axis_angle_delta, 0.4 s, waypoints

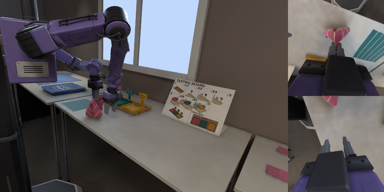R 393 -119 103, -4 15 -99, 96 29 0, 44. L 351 44 131, 1 0 -100, -40 92 0, 8. Base. Camera 87 -959 473, 51 81 -29, 85 -51 8

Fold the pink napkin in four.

right position: 0.5 0.8 -0.4; rotation: 0.95 0.31 0.00 6.1; gripper: 4.5
left position: 1.3 0.8 3.5; rotation: 0.03 0.04 1.00 4.6; gripper: 0.7
base: 0.0 0.0 0.0
